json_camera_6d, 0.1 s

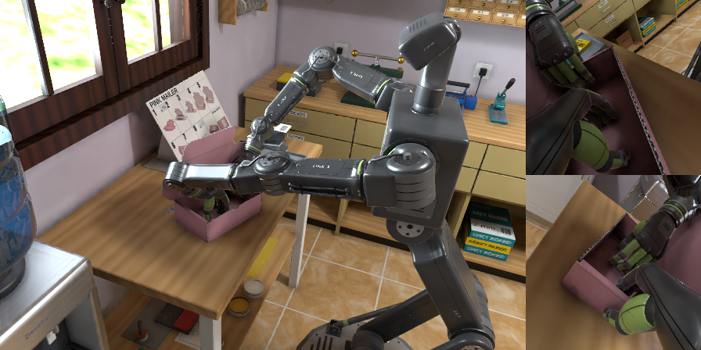R -66 56 1421, -8 87 49, -60 35 -72, 4, tips 15 39 124, 20 58 125, 4 57 125, -13 55 122, -27 55 109. L -139 135 1321, 10 89 44, -59 41 -69, 50, tips 15 -14 125, 21 -79 126, 4 -79 125, -13 -80 122, -27 -82 109. Base. Camera 1644, 5 -85 -52
{"right": {"position": [-0.066, 0.056, 1.421], "rotation": [0.798, 0.348, -0.492, -0.597, 0.350, -0.722], "gripper": 0.004, "thumb": [0.015, 0.039, 0.124], "index": [0.020, 0.058, 0.125], "middle": [0.004, 0.057, 0.125], "ring": [-0.013, 0.055, 0.122], "little": [-0.027, 0.055, 0.109]}, "left": {"position": [-0.139, 0.135, 1.321], "rotation": [0.801, 0.191, -0.567, -0.589, 0.415, -0.693], "gripper": 0.050, "thumb": [0.015, -0.014, 0.125], "index": [0.021, -0.079, 0.126], "middle": [0.004, -0.079, 0.125], "ring": [-0.013, -0.080, 0.122], "little": [-0.027, -0.082, 0.109]}, "base": [0.000, 0.000, 0.000]}

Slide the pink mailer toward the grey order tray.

{"right": {"position": [-0.066, 0.058, 1.418], "rotation": [0.798, 0.348, -0.492, -0.598, 0.354, -0.719], "gripper": 0.000, "thumb": [0.016, 0.061, 0.114], "index": [0.020, 0.043, 0.120], "middle": [0.004, 0.052, 0.122], "ring": [-0.012, 0.050, 0.119], "little": [-0.027, 0.055, 0.109]}, "left": {"position": [-0.140, 0.137, 1.318], "rotation": [0.802, 0.193, -0.566, -0.589, 0.418, -0.692], "gripper": 0.050, "thumb": [0.016, -0.014, 0.125], "index": [0.021, -0.079, 0.126], "middle": [0.004, -0.079, 0.125], "ring": [-0.013, -0.080, 0.122], "little": [-0.027, -0.083, 0.109]}, "base": [0.000, -0.001, 0.000]}
